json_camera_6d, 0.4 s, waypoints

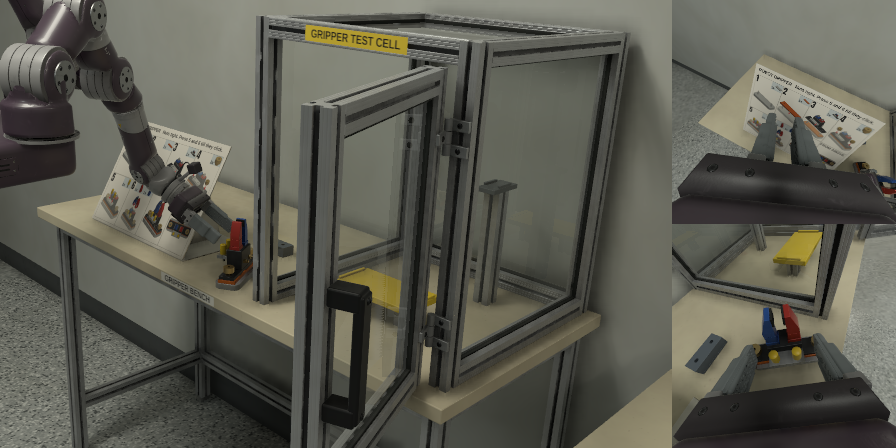R -262 15 1818, 76 64 -1, -25 28 -93, 79. L -565 -324 1923, 30 37 88, 91 17 -39, 24. Base. Camera 711, 4 -95 -32
{"right": {"position": [-0.262, 0.015, 1.818], "rotation": [0.595, -0.711, -0.373, -0.246, 0.281, -0.928], "gripper": 0.079}, "left": {"position": [-0.565, -0.324, 1.923], "rotation": [0.298, -0.911, 0.286, 0.906, 0.175, -0.387], "gripper": 0.024}, "base": [0.000, 0.000, 0.000]}

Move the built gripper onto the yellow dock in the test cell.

{"right": {"position": [-0.200, 0.065, 1.820], "rotation": [0.595, -0.712, -0.373, -0.245, 0.281, -0.928], "gripper": 0.079}, "left": {"position": [-0.564, -0.324, 1.923], "rotation": [0.298, -0.911, 0.285, 0.906, 0.175, -0.387], "gripper": 0.024}, "base": [0.000, 0.000, 0.000]}
